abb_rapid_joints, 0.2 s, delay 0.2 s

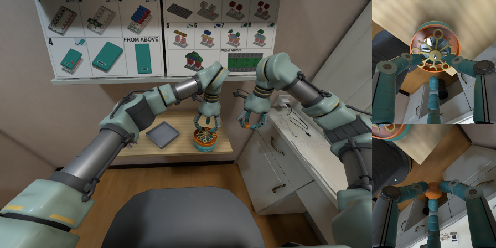R joints 77 48 -58 102 150 -152 -168, 488 -297 160, -1 0 -100, 22 -98 0, 23, tips 0 -20 145, 16 9 145, -18 9 145. L joints 86 -9 -74 65 -147 129 5, 511 -122 131, 0 0 -100, 94 -35 0, 45, tips 0 30 146, 26 -15 147, -26 -15 147. Torso joints 306. Base. Head -3 44. Camera 109 -7 544, 71 -3 -70, -5 -100 0
T_ROB_R: MoveAbsJ [77.3,48.1,-57.6,102.0,149.9,-152.4,-168.0], vmax, fine, tool0;
T_ROB_R: g_MoveTo 22.9;
T_ROB_R: Set_thumb [0.0,-19.6,145.2];
T_ROB_R: Set_index [16.4,8.8,145.4];
T_ROB_R: Set_middle [-17.8,9.5,145.2];
T_ROB_L: MoveAbsJ [86.0,-9.1,-74.3,65.1,-147.3,129.2,5.3], vmax, fine, tool0;
T_ROB_L: g_MoveTo 44.6;
T_ROB_L: Set_thumb [0.0,30.3,146.3];
T_ROB_L: Set_index [26.2,-15.3,146.8];
T_ROB_L: Set_middle [-26.1,-15.2,146.8];
Set_torso [305.7];
Set_base [0.0,0.0,0.0];
Set_head [-2.8,44.0];

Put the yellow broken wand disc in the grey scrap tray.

T_ROB_R: g_MoveTo 8.1;
T_ROB_R: Set_thumb [0.0,-7.4,139.6];
T_ROB_R: Set_index [-1.0,-1.7,135.3];
T_ROB_R: Set_middle [-0.2,0.0,135.3];
T_ROB_L: MoveAbsJ [84.2,-9.4,-74.8,64.5,-147.9,127.5,5.8], vmax, fine, tool0;
T_ROB_L: g_MoveTo 35.9;
T_ROB_L: Set_thumb [0.0,26.8,145.2];
T_ROB_L: Set_index [20.1,-11.5,144.5];
T_ROB_L: Set_middle [-20.0,-11.5,144.5];
Set_base [-0.1,0.1,0.0];
